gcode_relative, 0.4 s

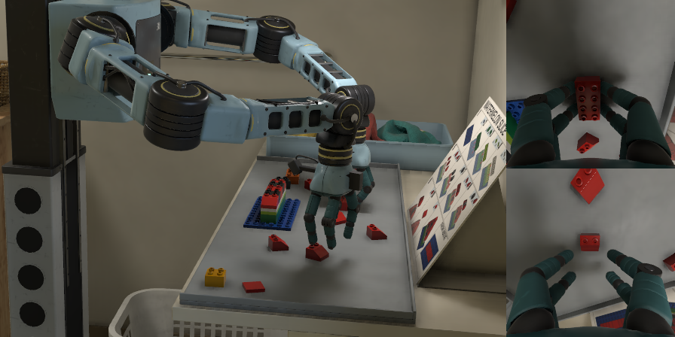R 512 -235 58, 0 0 -100, 42 91 0, 45, tips 19 -31 131, 19 31 131, -19 31 131, -19 -31 131. L 536 92 23, 0 0 -100, 99 -15 0, 25, tips 19 17 130, 19 -24 131, -19 -22 131, -19 19 130. Base. Camera 552 -1675 559, -12 96 -26, 99 13 3

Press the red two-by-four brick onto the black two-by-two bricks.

T1 G91 G1 X-0.4 Y-0.2 Z-0.1 A0.0 B0.0 C0.0 S45.8
T2 G91 G1 X-0.6 Y0.3 Z20.9 A0.0 B0.0 C0.0 S10.2
